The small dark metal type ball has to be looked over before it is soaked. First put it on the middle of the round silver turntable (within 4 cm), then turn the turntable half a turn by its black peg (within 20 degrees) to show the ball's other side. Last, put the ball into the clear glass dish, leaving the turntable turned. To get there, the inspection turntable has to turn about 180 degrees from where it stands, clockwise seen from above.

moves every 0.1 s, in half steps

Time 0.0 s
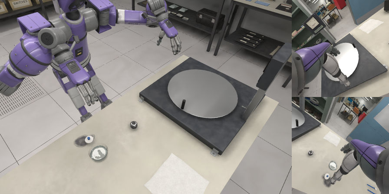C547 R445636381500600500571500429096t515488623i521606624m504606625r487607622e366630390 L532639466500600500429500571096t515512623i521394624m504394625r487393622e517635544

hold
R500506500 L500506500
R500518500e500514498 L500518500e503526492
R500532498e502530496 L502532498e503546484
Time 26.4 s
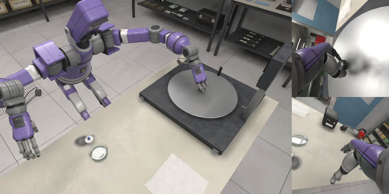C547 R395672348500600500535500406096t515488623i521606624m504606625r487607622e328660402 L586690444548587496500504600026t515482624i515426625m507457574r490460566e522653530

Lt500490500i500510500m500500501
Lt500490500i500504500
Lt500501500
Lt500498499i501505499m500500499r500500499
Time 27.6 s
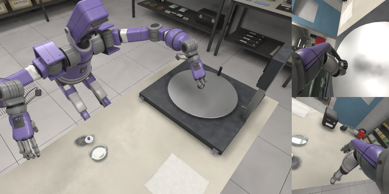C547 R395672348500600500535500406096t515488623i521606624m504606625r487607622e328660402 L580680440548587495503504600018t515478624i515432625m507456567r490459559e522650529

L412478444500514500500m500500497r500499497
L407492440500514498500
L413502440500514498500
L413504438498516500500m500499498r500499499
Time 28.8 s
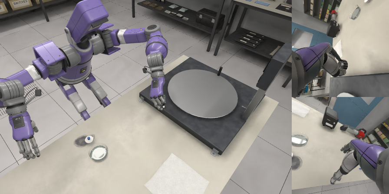C547 R395672348500600500535500406096t515488623i521606624m504606625r487607622e328661402 L523680401545586475540506592019t515478624i515432625m507455563r490458556e517643510

L411504440498520500500
L407506438498522500500e475498440
Re498496502 L409506438498520498500
L407504434498520498500
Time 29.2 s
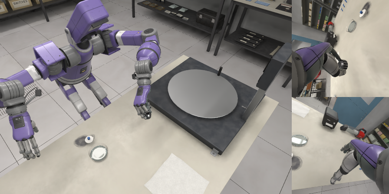C547 R395672348500600500535500406096t515488623i521606624m504606625r487607622e329661401 L503681388541585468553506585019t515478624i515432625m507455563r490458556e512643497

L409500434498520500500
R500502500 L411504434498520500500
L411502432496518500500
L411500436498516498500
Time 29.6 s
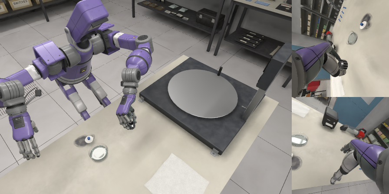C547 R395672348499600500535500406096t515488623i521606624m504606625r487607622e328660402 L484682374537585462564507577019t515478624i515432625m507455563r490458556e503645483

L407498442498516498500e441504437
L405500442498516500500e435506438
L407504438498516500500e427512438
L411512438498514500500
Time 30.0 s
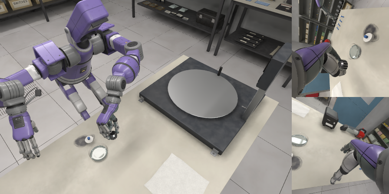C547 R395672347500600500535500406096t515488623i521606624m504606625r487607622e328660402 L465682361532584457572507569019t515478624i515432625m507455563r490458556e489647469

L411520440496512498500
L424534449498510498500
L447542463t500488497r500499500
L472536480498502500500
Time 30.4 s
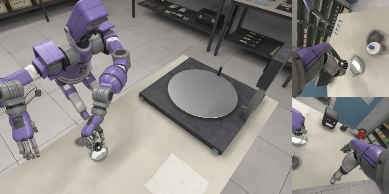C547 R395672347500600500535500406096t515488623i521606624m504606625r487607622e328660402 L451688352530584455576507564019t515478624i515432625m507455563r490457556e473653459

L491518491
hold
L500500500
hold
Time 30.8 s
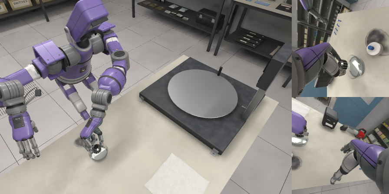C547 R395672348500600500535500406096t515488623i521606624m504606625r487607622e328660402 L450691351530584454576507564019t515477624i515432625m507455563r490457556e471655458

L500508500
L498524500
L496538502
L498546502
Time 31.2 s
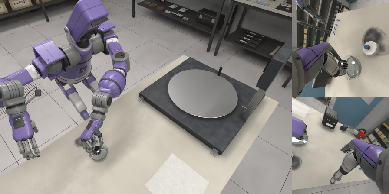C547 R395672348500600500535500406096t515488623i521606624m504606625r487607622e328660402 L449696351530584454576507564019t515477624i515432625m507455563r490457556e472657458

L500546502e508516501
Re502506498 L502536502
L502524500
hold
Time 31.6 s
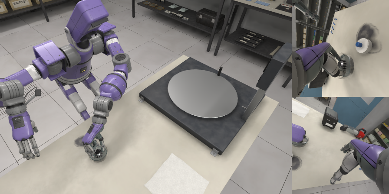C547 R395672347500600500535500406096t515488623i521606624m504606625r487607622e328660402 L450702351531583454576507564019t514477624i515432625m507455563r490457556e473659458

hold
hold
hold
Lt502488498i502512497
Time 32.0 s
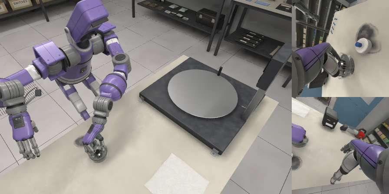C547 R395672348500600500535500406096t515488623i521606624m504606625r487607622e328660402 L450703351531584454576507564018t514477624i515432625m507455563r490457556e473660458

L500502500t502490499i502510498m500500501r500501501
L502500502t502496499i501503499m500501505r500502504
L502498502t501501500i500496500m500502508r500503507
L502496502t501503500i500494500m500500506r500501505
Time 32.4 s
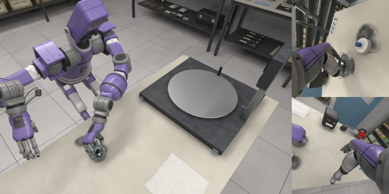C547 R395672348500600500535500406096t515488623i521606624m504606625r487607622e328660402 L450702352531584454576507564018t514477624i515431625m507457569r490459561e473659459

L500494500t501504500i500494500m500499505r500501506
L500492500t501504500i500494500m499499505
L498476500t501504500i500495500
L498454502t500502500m500500502
